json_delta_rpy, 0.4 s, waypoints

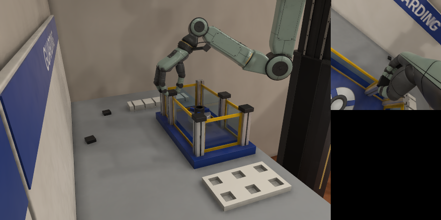R 502 -80 180, 1 -1 -100, 99 12 1, 31, tips 20 29 149, 27 79 150, 5 79 150, -16 73 145. Base. Camera 742 873 532, -20 -89 -41, -97 23 -4

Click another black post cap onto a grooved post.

{"arm": {"position": {"x": -0.1, "y": 0.0, "z": 2.2}, "grip": 0.14, "thumb": {"thumb_x": 1.5, "thumb_y": 20.3, "thumb_z": -5.2}, "index": {"index_x": 0.0, "index_y": -12.1, "index_z": -2.9}, "middle": {"middle_x": 0.3, "middle_y": -8.4, "middle_z": -2.8}}, "base": {"forward": 0.1, "left": 0.0, "turn_left": 0.0}}
